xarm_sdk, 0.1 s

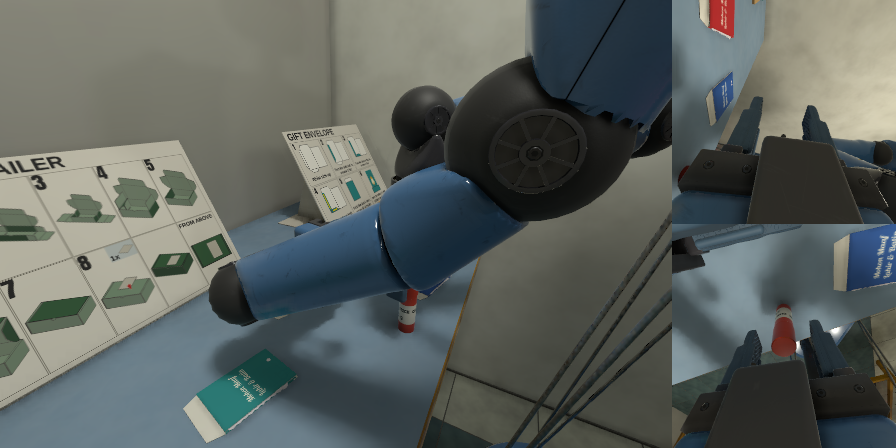R 318 114 84, 0 0 -100, 0 -100 0, 60. L 427 96 118, 0 -100 0, 0 0 100, 50. Base. Camera 126 468 321, 65 -68 -35, -73 -69 -2
right.set_servo_cartesian([317.5, 114.2, 83.8, -179.8, 0.0, 0.0])
right.set_gripper_position(543)
left.set_servo_cartesian([426.7, 96.3, 117.8, 89.9, 0.0, 0.1])
left.set_gripper_position(453)
base.move(0.0, 0.0, 0.0)

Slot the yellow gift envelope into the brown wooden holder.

right.set_servo_cartesian([316.8, 114.9, 111.5, -179.7, 0.0, 0.0])
left.set_servo_cartesian([426.5, 96.2, 117.9, 90.0, 0.0, 0.0])
base.move(0.1, 0.0, 0.0)
